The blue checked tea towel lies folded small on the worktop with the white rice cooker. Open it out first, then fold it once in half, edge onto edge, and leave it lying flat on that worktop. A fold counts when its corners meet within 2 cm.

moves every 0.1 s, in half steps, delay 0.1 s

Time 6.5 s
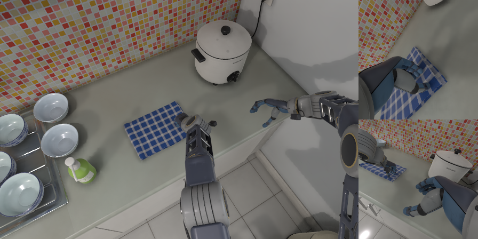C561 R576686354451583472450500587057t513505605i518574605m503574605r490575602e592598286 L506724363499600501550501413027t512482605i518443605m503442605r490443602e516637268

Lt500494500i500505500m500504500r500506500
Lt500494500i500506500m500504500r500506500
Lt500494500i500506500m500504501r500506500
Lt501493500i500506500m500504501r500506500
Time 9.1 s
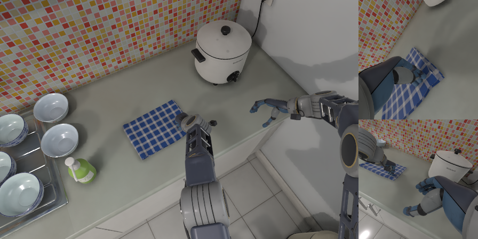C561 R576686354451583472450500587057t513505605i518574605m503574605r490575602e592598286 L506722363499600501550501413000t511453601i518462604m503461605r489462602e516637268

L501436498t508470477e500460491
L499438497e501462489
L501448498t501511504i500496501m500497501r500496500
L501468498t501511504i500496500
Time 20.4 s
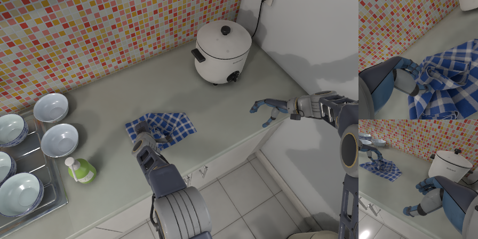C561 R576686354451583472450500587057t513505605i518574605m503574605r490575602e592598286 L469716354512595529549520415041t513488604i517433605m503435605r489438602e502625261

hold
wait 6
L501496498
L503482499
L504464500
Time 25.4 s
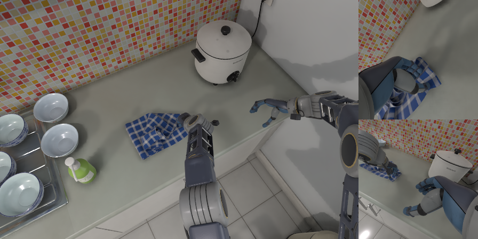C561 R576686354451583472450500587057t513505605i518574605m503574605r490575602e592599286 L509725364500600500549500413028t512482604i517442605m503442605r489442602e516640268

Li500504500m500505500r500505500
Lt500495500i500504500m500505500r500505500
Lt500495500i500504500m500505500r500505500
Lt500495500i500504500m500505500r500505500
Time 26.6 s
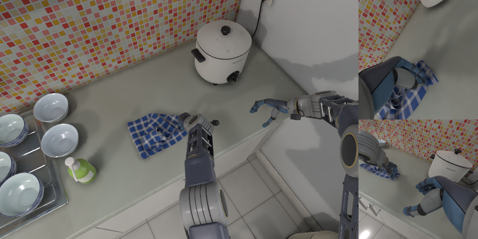C561 R576686354451583472450500587057t513505605i518574605m503574605r490575602e592599286 L509724364500600500549500413002t512471605i517455606m503458606r489461603e516640268

Lt501488497i500506498m501504498
Lt503471488i499513494m501508495
Lt506459477i498521489m502512493
Lt507458473i498524486m502513492
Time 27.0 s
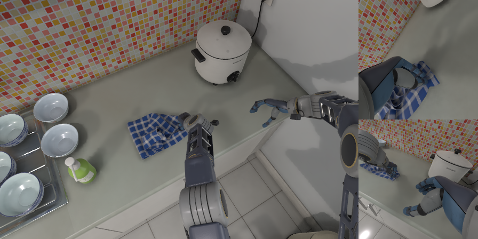C561 R576686354451583472450500587057t513505605i518574605m503574605r490575602e592599286 L509724364500600500549500413000t512468605i517457605m503460606r489462603e516640268

Lt508459473i500525486
hold
hold
R501492498 L502500496e508500502
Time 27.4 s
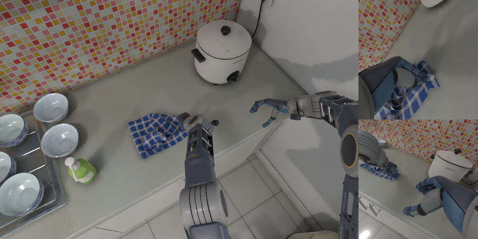C561 R576686354451583472450500587057t513505605i518574605m503574605r490575602e592599286 L509724364500600500549500413000t512466604i518457606m503460605r489462603e516640268

R501480498e497484501 L502486496e508486502
R499464497e497468501 L502468496e502470501
R499454497e499460502 L499454497e498460499
R502456496e499460502 L499456497e500462500
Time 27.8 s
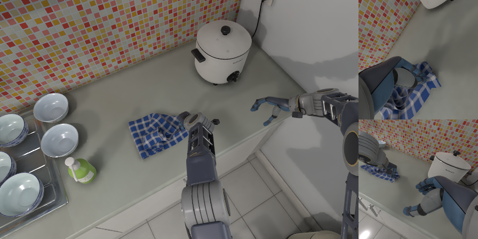C561 R576683354451583472450500587057t513505605i518574605m503574605r490575602e592595286 L509722364500600500549500413000t512466604i518457606m504460606r489462603e516636268

R501464498e500466504 L501464498e502468501
R499480497e500480504 L501478498
hold
hold
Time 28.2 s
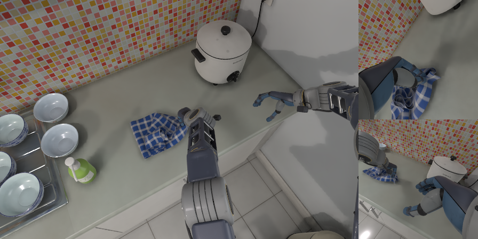C561 R576675354451583472450500587057t513505605i518574605m503574605r490575602e592587286 L509714364500600500549500413000t512466604i518457606m504460606r489462603e517629268

hold
hold
hold
L500496496
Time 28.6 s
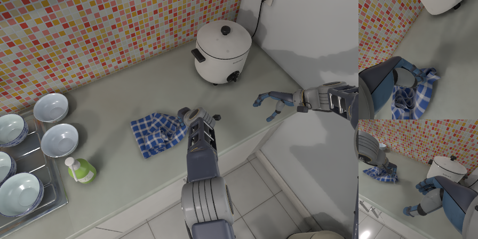C561 R576675354451583472450500587057t513505605i518574605m503574605r490575602e592587286 L509714364500600500549500413000t512466604i518457606m504460606r489462603e517629268

R497500497499500502500 L495482491502500501500
R493500497498500504500 L490464484504502502500
R488502497498500504500 L482444476505506503500
R484504497498500504500 L478430468507508503500
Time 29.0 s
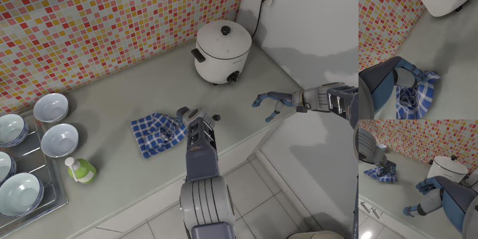C561 R574676354450582472450500587057t513505605i518574605m503574605r490575602e592588287 L507709362499600502548502412000t512466604i518457606m504460606r489462603e516623267

R482506496497500505500 L473416463507508503500
R480506495497500505500 L470408460507508503500
R479506497497500505500 L468406459510510502500
R479506497497500505500 L471406458510510502500e498414451
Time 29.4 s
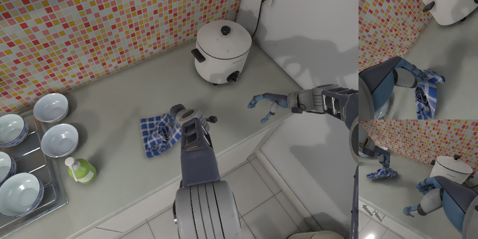C561 R570677354447579470450500587057t513505605i518574605m503574605r490575602e592589287 L501691355497600508542509410000t512466604i518457606m504460606r489462603e513603260

R480508495497500505500 L471406458509510504500
R478508494497500505500 L471406458509510504500
R478506494497500505500 L470406460509510504500
R478506494497500505500 L474406461510510502500
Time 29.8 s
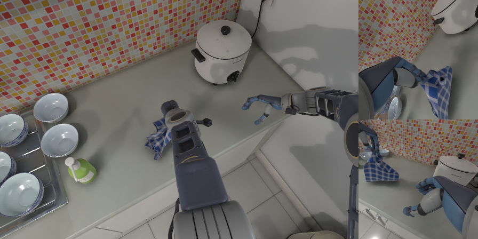C561 R565679353444576468450500587057t513505605i518574605m503574605r490575602e591591289 L494671346495599516535517408000t512466604i518457606m504460606r489462603e513585249

R475508493497500505500 L476404462511512501500
R470508493497500505500 L477402465511512501500
R468508492496500505500 L478402466512514499500
R469508490496502505500 L482402467512516497500
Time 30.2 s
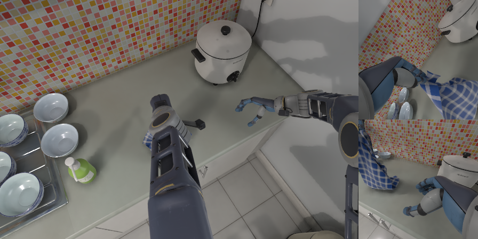C561 R559681352441573466450500587057t513505605i518574605m503574605r490575602e590592290 L489650340496597524527525407000t512466604i518457606m504460606r489462603e506573234

R466508489497502505500 L482402472514516498500
R462506487497500505500 L487400476515516496500
R460506486497500507500 L490398478516518494500
R460508486497500507500 L490396478516520494500e419524441
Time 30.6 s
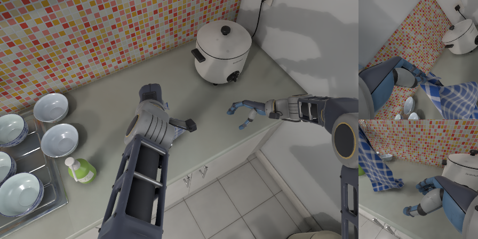C561 R553683350438570465451500587057t513505605i518574605m503574605r490575602e587593290 L486631335500594533517533407000t512466604i518458606m504460606r489462603e490570217

R458508485497500505500 L492394479517520492500m501514492e419538451
R457508484497500505500 L496394480517520492500e411558463
R455508483497500505500 L493394481519522493500e413576479
R457510484497500505500 L493396481519520493500e429574496
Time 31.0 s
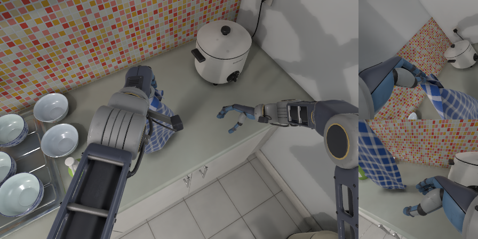C561 R542685347435566463451500587057t513505605i518574605m503574605r490575602e585594291 L484606331512589545504545411000t512466604i518458606m504460606r489462603e473578206

R462508487497500505500 L495406482517518492500e447566509
R467506489497500505500 L498418486514516493500e468550516
R476504491498500504500 L498438490511514496500e483534518
R484502492498500504500 L500456491508510497500e488528521
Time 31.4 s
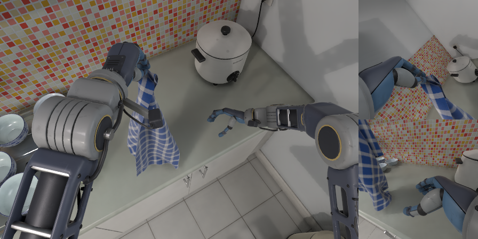C561 R534687345432563462451500587057t513505605i518574605m503574605r490575602e582596291 L483588328521583552496554416000t512466604i518458606m504460606r489462603e461591206

R492500494 L501476494e491520514
hold
hold
hold
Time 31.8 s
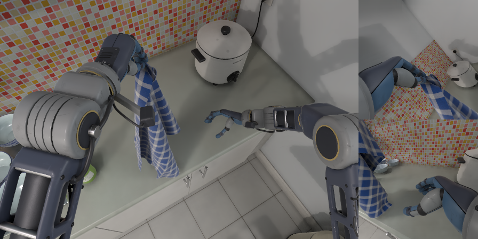C561 R532688344431562461451500587057t513505605i518574605m503574605r490575602e581596292 L483582327525581553493556418000t512466604i518458605m504460606r489462603e459595208

hold
hold
L503496499
R503498499 L505496498
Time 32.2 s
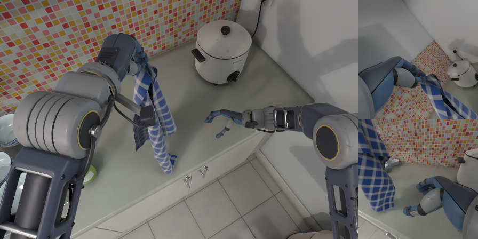C561 R532688344431562461451500587057t513505605i518574605m503574605r490575602e581596292 L483583327525581554493556418000t512466604i518458605m504460606r489462603e459595208

hold
hold
hold
hold
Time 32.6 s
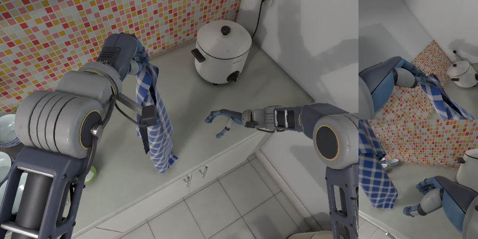C561 R532688344431562461451500587057t513505605i518574605m503574605r490575602e581596292 L483582327525581554493556418000t512466604i518458605m504460606r489462603e459595209

hold
hold
hold
L501498498
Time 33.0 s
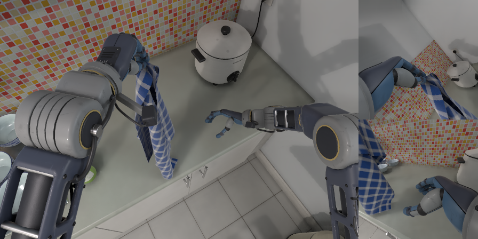C561 R532688344431562461451500587057t513505605i518574605m503574605r490575602e581596292 L483582327525581554493556418000t512466604i518458605m504460606r489462603e459595209

hold
hold
hold
hold
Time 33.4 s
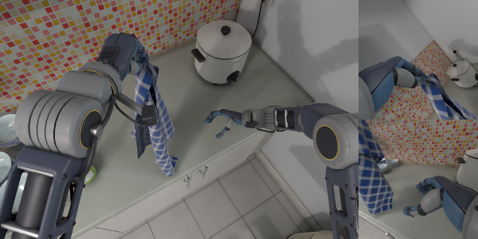C561 R532688344431562461451500587057t513505605i518574605m503574605r490575602e581596292 L483582327525581554493556418000t512466604i518458605m504460606r489462603e459595209

hold
hold
hold
hold
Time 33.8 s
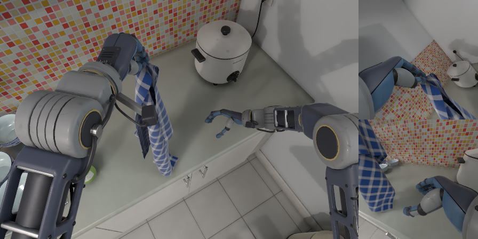C561 R532688344431562461451500587057t513505605i518574605m503574605r490575602e581596292 L483582327525581554493556418000t512466604i518458605m504460606r489462603e459595209

hold
hold
hold
hold
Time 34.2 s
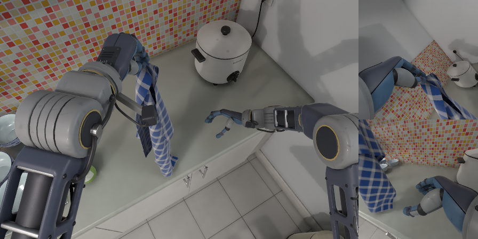C561 R532688344431562461451500587057t513505605i518574605m503574605r490575602e581596292 L483582327525581554493556418000t512466604i518458605m504460606r489462603e459595209

hold
hold
hold
hold
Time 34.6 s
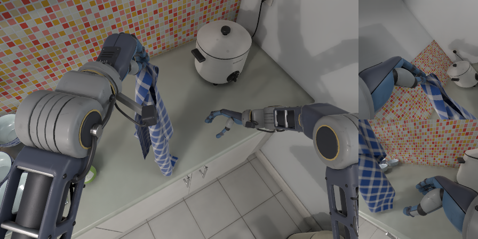C561 R532688344431562461451500587057t513505605i518574605m503574605r490575602e581596292 L483582327525581554493556418000t512466604i518458605m504460606r489462603e459595209

hold
hold
hold
hold
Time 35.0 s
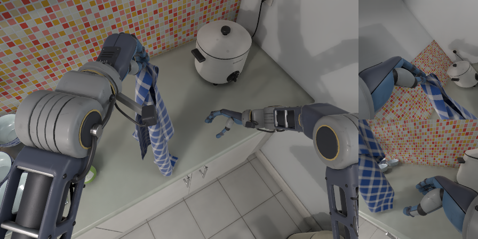C561 R532688344431562461451500587057t513505605i518574605m503574605r490575602e581596292 L483582327525581554493556418000t512466604i518458605m504460606r489462603e459595209

hold
hold
hold
hold
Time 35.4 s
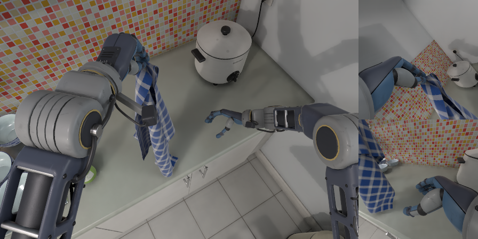C561 R532688344431562461451500587057t513505605i518574605m503574605r490575602e581596292 L483582327525581554493556418000t512466604i518458605m504460606r489462603e459595209

hold
hold
hold
hold
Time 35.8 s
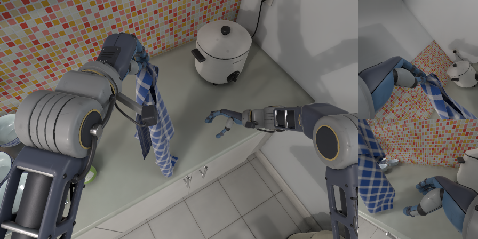C561 R532688344431562461451500587057t513505605i518574605m503574605r490575602e581596292 L483582327525581554493556418000t512466604i518458605m504460606r489462603e459595209

hold
hold
hold
hold
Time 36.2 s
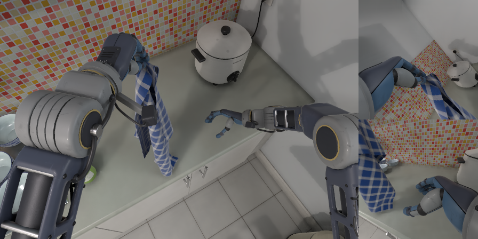C561 R532688344431562461451500587057t513505605i518574605m503574605r490575602e581596292 L483582327525581554493556418000t512466604i518458605m504460606r489462603e459595209

hold
hold
hold
hold
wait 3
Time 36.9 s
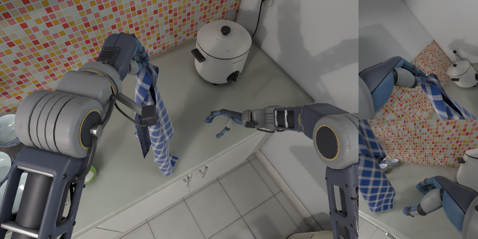C561 R532688344431562461451500587057t513505605i518574605m503574605r490575602e581596292 L483582327525581554493556418000t512466604i518458605m504460606r489462603e459595209

hold
hold
hold
hold
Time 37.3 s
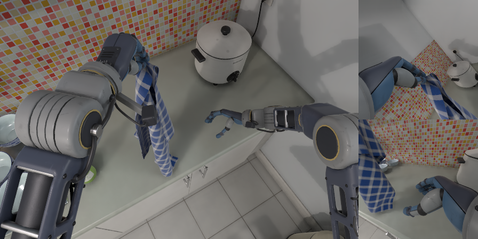C561 R532688344431562461451500587057t513505605i518574605m503574605r490575602e581596292 L483582327525581554493556418000t512466604i518458605m504460606r489462603e459595209

hold
hold
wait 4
R506498496 L503498493502494501500
R513500495500502500500 L505498489502486501500
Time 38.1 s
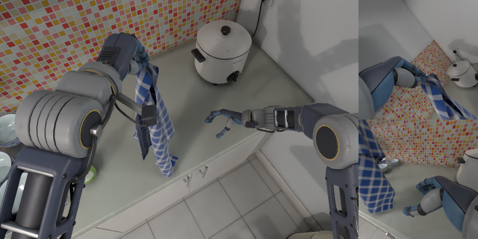C561 R532688344431562461451500587057t513505605i518574605m503574605r490575602e581596292 L483582327525581554493556418000t512466604i518458605m504460606r489462603e459595209

R521502492500504500500 L507496485502478501500
R527502490500506500500 L508496484502472501500
R532502488500506500500 L511496481502468501500
R533504486500506500500 L511498481502466501500
